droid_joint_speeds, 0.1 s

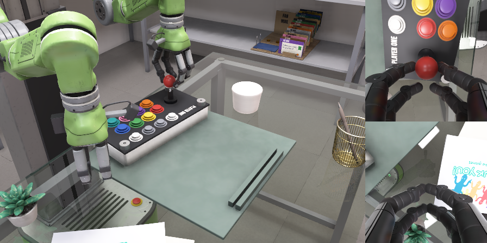R joints 12 -26 83 55 58 -145 89, 459 -280 115, 1 0 -100, 73 -68 1, 0, tips 18 -5 147, 18 5 146, -18 7 146, -18 -4 146. L joints -16 -44 78 84 106 164 115, 361 117 118, 0 0 -100, -99 10 0, 29, tips 19 23 147, 18 -22 147, -18 -13 144, -18 14 144. Torso joints 662. Base. Camera 871 -600 551, -47 69 -55, 84 55 -2

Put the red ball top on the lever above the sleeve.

[0.00, 0.00, 0.00, 0.00, 0.00, 0.00, 0.00, 1.00, 0.000, 0.000, 0.000, 0.000, 0.000, 0.000, 0.000, 0.000, 0.000, 0.000, 0.000, 0.000, 0.00, 0.09, -0.22, 0.11, 0.06, -0.06, 0.06, 0.89, 0.000, 0.000, 0.000, 0.000, -0.013, 0.001, 0.000, 0.000, 0.000, 0.000, 0.000, 0.000, 0.000, 0.000, 0.000, 0.00]
